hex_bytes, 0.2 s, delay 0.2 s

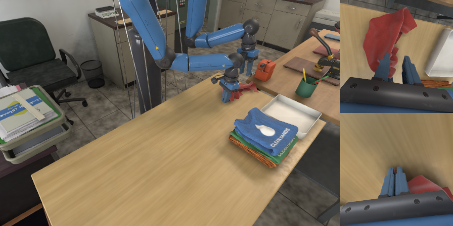R 300 637 828, 0 100 0, -40 0 92, 6. L 404 525 923, 11 99 -12, 65 -16 -74, 30. Base. Camera 650, 0 66 75, 100 0 0

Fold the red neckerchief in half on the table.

8927ED6F68237F47E2FB27F08037FA8018097C8AF2800800800
